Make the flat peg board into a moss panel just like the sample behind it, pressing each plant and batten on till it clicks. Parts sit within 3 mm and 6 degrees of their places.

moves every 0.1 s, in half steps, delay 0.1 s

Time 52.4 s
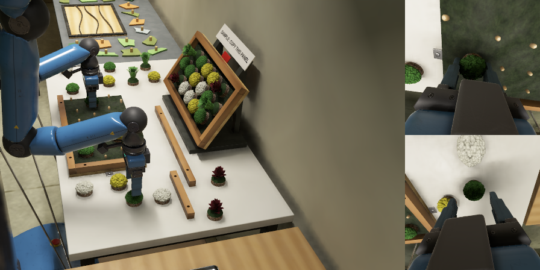C534 R467742541500600500530500405071e390703536 L412752673499600501530501405051e350700623

R504552495 L502506501
R501552496 L502510501
R501540498500502500490 L503512499
R500526500
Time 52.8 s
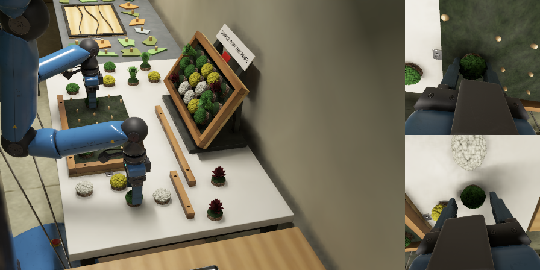C534 R467752540499600500530500405071e389703536 L412753673500600500530501405051e350700623

R500516500 L504512501
hold
hold
R503500503500500500478
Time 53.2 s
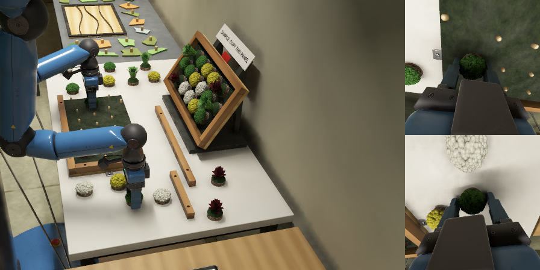C534 R467755540499600500529500404061e388703536 L412753673500600501530501405051e351700623

hold
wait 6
R503500503
hold
hold
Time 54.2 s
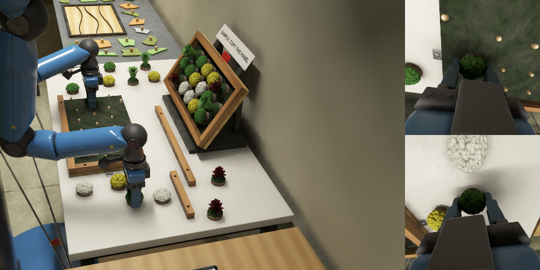C534 R467755541499600500529500404052e388703536 L412753673500600500530501405051e350700623

hold
R500472506 L502508501500500500515
R496444516 L502506501500500500510
R482434540
R468438565500500500500
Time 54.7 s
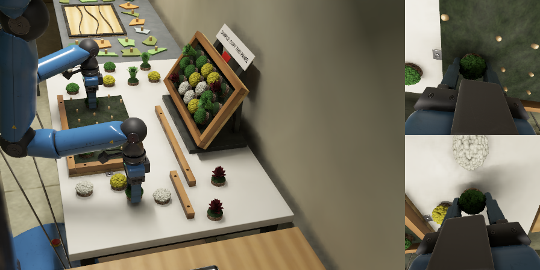C534 R466747543500600500529500404052e388703535 L412753673500600500530501405051e350700623

R462450575501498498500 L502504501
R464466572503498497500
R477484543503500499500
R492496514
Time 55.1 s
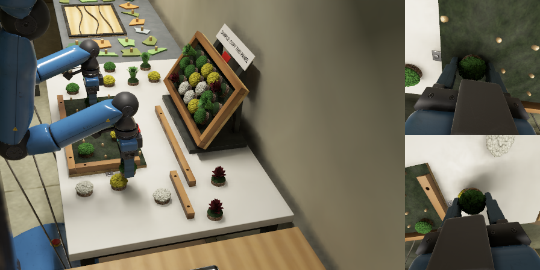C534 R459738558502600500530500405052e386702530 L413754673499600500530501405061e350700623

hold
hold
hold
hold
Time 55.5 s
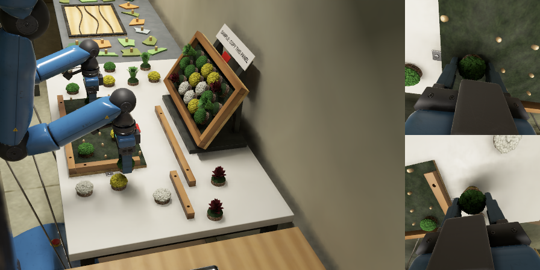C534 R459738559501600501530500405052e386702530 L413754673500600501530501405061e350700623

R498500499
hold
hold
hold
R484500526 L501470503
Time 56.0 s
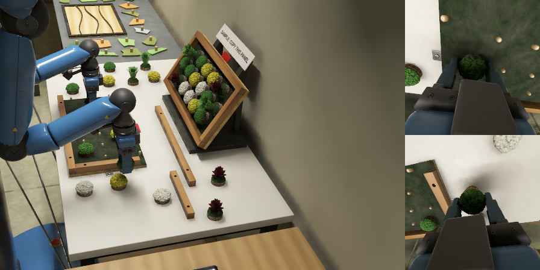C534 R458738559502600501530500405052e386702530 L413754673500600500530501405061e350700623

R468502556 L503438510501500498500
R457502578503500499500 L505428536504496495500
R455504590 L509434566507490492511
R452502597504500500500 L515448589510486491500
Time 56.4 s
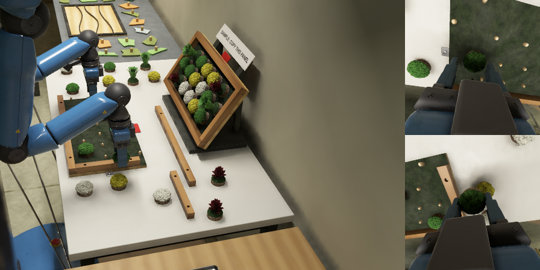C534 R451738571502600501530500405052e389702525 L413741679502600503532502405061e356702625

R448500600 L520464602509486493500
R448498602504500501500 L516478609505484498500
R448502600504500501500 L504486611502482501500
R451512593503500503500 L489494607502482501500
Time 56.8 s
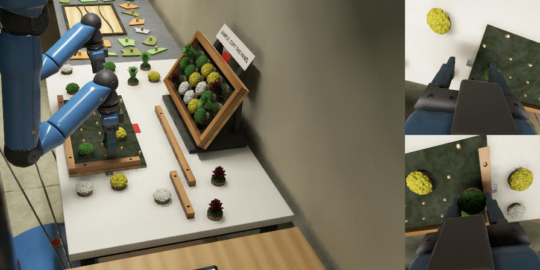C534 R440738593503600502530501405052e398703528 L417734701506599508543505410072e370704639

R456524580500500504500 L476500600499482502500
R470534549496500505500 L457502595499480502500
R486540518 L438502588499480504500
R496536505499500502500 L421502577499480504500
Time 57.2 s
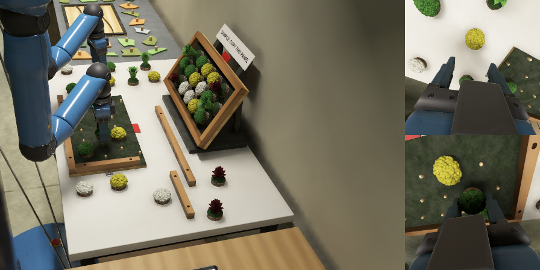C534 R433744607500600501530500405052e402704534 L410734724504600508556504417072e376703653

R498528499 L409502568499482504500
R500518500 L403504557499482502500
R500512500 L400508547497484503500
R500508500 L402520537492484503500
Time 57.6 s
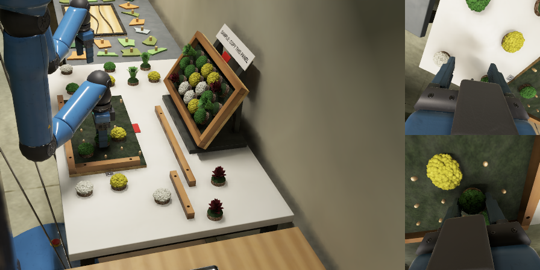C534 R432750607500600500530501405052e402704534 L390734738501600506567504426072e374701661

R499508502 L409534529492486503500
L437542519493490502500
L467540509
L487526501499498502500
